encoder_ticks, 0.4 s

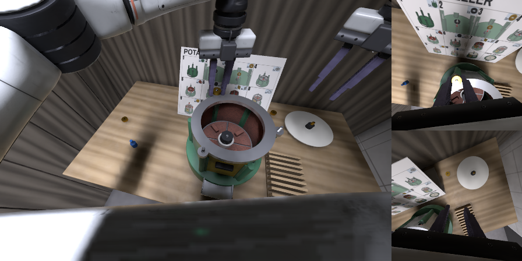R joints 99 68 -75 98 -83 113 -101, 427 -389 277, 0 0 -100, -73 -68 0, 44. L joints 104 -11 -93 52 104 -95 64, 493 -93 235, 0 0 -100, 2 -100 0, 29. Torso joints 327. Base. Head -3 56. Camera 141 -4 524, 56 -3 -83, -5 -100 0
3174,2817,1196,3163,1107,3329,901,44,3235,1926,995,2643,3235,970,2781,29,327,0,0,2048,2014,2685

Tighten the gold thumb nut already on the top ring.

3177,2815,1197,3160,1108,3332,901,44,3231,1931,1005,2647,3228,969,2439,0,325,0,0,2048,2015,2685
